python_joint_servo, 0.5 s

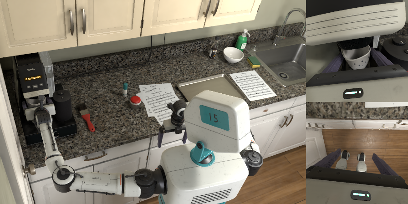R joints 92 18 -82 107 -85 98 -90, 372 -21 64, 0 0 -100, 0 -100 0, 128. L joints 84 77 -77 71 84 -30 3, 665 627 187, 90 13 -41, 14 -99 0, 104. Torso joints 356. Base. Camera -609 543 1402, 67 -28 -69, -28 -95 12
right.servo_j([1.610, 0.312, -1.432, 1.871, -1.489, 1.704, -1.574])
right.gripper.move(0.128)
left.servo_j([1.471, 1.345, -1.349, 1.232, 1.465, -0.531, 0.046])
left.gripper.move(0.104)
torso.move(0.356)
base.move(0.000, 0.000, 0.000)

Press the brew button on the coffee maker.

left.servo_j([1.450, 1.539, -1.333, 1.486, 1.402, -0.544, 0.167])
